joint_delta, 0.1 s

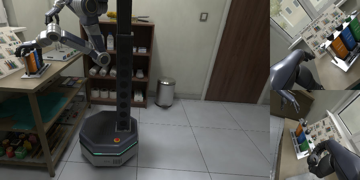R joints 54 63 -57 117 76 -93 0, 420 -150 1037, 0 0 -100, 65 76 0, 28, tips 16 26 124, 24 70 125, 6 68 125, -10 43 56, -22 41 51. L joints 45 -11 -9 130 38 -77 -42, 398 260 912, 33 -7 -94, -92 19 -34, 96, tips 15 12 123, 21 -101 126, 4 -106 125, -13 -107 121, -28 -105 102. Torso joints 576. Base. Camera -145 1175 1199, -5 -89 -45, -100 3 5

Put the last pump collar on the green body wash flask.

R501500500502500500501485t501514496i498492498m500495499r500500500l501499501 L500499501501501500499500t500500500i500496498m500500500r500501500l500500500 B509501503
